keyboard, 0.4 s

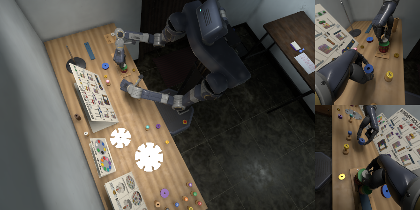R -92 1301 802, 18 98 -4, -20 0 -98, 14, tips 15 26 124, 15 67 126, 7 43 67, -10 41 60, -21 41 54. L -45 1300 639, 18 91 38, 90 0 -44, 16, tips 15 -25 124, 15 -68 125, 6 -44 64, -10 -43 57, -22 -42 52. Base. Camera 1393, 12 93 35, 99 -13 0

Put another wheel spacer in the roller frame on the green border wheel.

R> d1 f6 s1 x14 L> x16 thumb -2 -1 -1 index -1 2 0
